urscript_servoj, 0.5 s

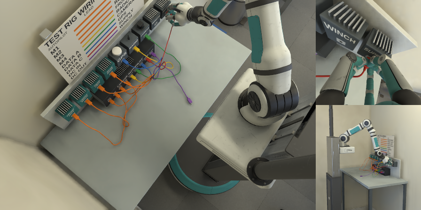R joints 34 51 114 -41 -39 121, 618 -258 1041, 78 -3 -63, -24 -94 -24, 8, tips 0 -10 141, 4 -1 138, 6 9 140, -3 14 142, -12 -11 142. Torso joints 918. Base. Camera 192 420 2126, 16 -24 -96, -79 -61 2
servoj([0.5996, 0.8840, 1.9922, -0.7139, -0.6760, 2.1131])
rq_move(243)
set_thumb([0.000, -0.010, 0.141])
set_index([0.004, -0.001, 0.138])
set_middle([0.006, 0.009, 0.140])
set_ring([-0.003, 0.014, 0.142])
set_little([-0.012, -0.011, 0.142])
set_torso([0.918])
set_base([0.000, 0.000, 0.0000])

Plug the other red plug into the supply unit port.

servoj([0.5898, 0.8830, 1.9699, -0.7344, -0.6477, 2.1400])
rq_move(255)
set_thumb([0.000, -0.001, 0.134])
set_index([-0.007, 0.002, 0.128])
set_middle([-0.004, -0.006, 0.127])
set_ring([0.007, -0.006, 0.126])
set_little([0.008, 0.002, 0.127])
